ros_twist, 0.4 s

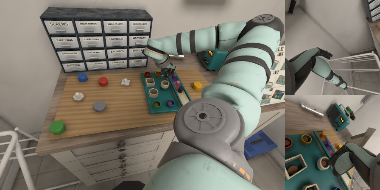R 298 -555 97, 0 0 -100, -40 -92 0, 0, tips 18 37 67, 15 40 104, 5 36 63. L 481 201 369, 0 0 -100, -100 0 0, 81, tips 13 10 103, 18 -89 104, 3 -90 105. Base. Head -52 42. Camera 94 -67 490, 39 -58 -71, -78 -62 8

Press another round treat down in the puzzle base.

right_twist: {linear: {x: 0.110, y: 0.046, z: -0.023}, angular: {x: 0.00, y: 0.00, z: 0.00}}
right_gripper: {position: 0.000}
right_thumb: {thumb_x: 0.000, thumb_y: 0.000, thumb_z: 0.000}
right_index: {index_x: 0.000, index_y: 0.000, index_z: 0.000}
right_middle: {middle_x: 0.000, middle_y: 0.000, middle_z: 0.000}
left_twist: {linear: {x: 0.000, y: 0.000, z: 0.000}, angular: {x: 0.00, y: 0.00, z: 0.00}}
left_gripper: {position: 0.081}
left_thumb: {thumb_x: 0.000, thumb_y: 0.000, thumb_z: 0.000}
left_index: {index_x: 0.000, index_y: 0.000, index_z: 0.000}
left_middle: {middle_x: 0.000, middle_y: 0.000, middle_z: 0.000}
cmd_vel: {linear: {x: 0.000, y: 0.000}, angular: {z: 0.000}}
head: {pan: 0.00, tilt: 0.00}
